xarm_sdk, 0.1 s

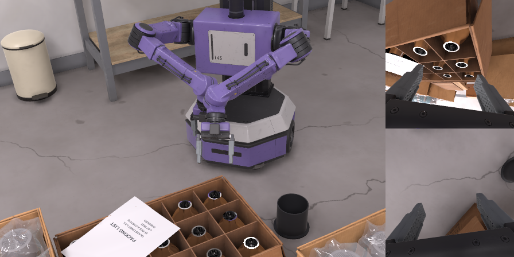R 460 -7 355, 0 0 -100, 0 100 0, 94. L 705 102 429, 65 16 -74, -23 97 0, 94. Camera 1888 513 1376, -78 -32 -55, -34 94 -7
right.set_servo_cartesian([460.3, -6.6, 354.9, -180.0, 0.0, -180.0])
right.set_gripper_position(850)
left.set_servo_cartesian([705.4, 102.5, 429.4, 179.9, 42.3, -166.8])
left.set_gripper_position(850)

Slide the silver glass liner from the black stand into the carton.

right.set_servo_cartesian([460.3, -6.6, 355.0, -180.0, 0.0, -180.0])
left.set_servo_cartesian([704.1, 102.6, 433.6, 179.8, 42.0, -166.8])
